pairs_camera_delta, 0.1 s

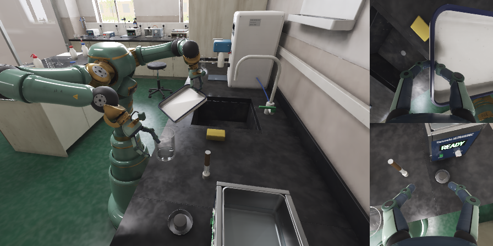R -87 66 482, 66 72 19, -34 52 -78, 47, tips 0 -29 96, 0 29 97. L 58 -142 784, 21 86 46, -84 40 -37, 0, tips 0 4 95, 0 -4 96. Camera 1378, -1 -84 -55

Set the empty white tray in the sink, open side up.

R: position x=+0 y=+0 z=+0 grip=+1 thumb thumb_x=+0 thumb_y=-1 thumb_z=+0 index index_x=+0 index_y=+0 index_z=+0 | L: position x=+4 y=-2 z=+26 rotation rx=-5.3 ry=-7.5 rz=-3.0 thumb thumb_x=+0 thumb_y=-26 thumb_z=-24 index index_x=+0 index_y=+34 index_z=-36
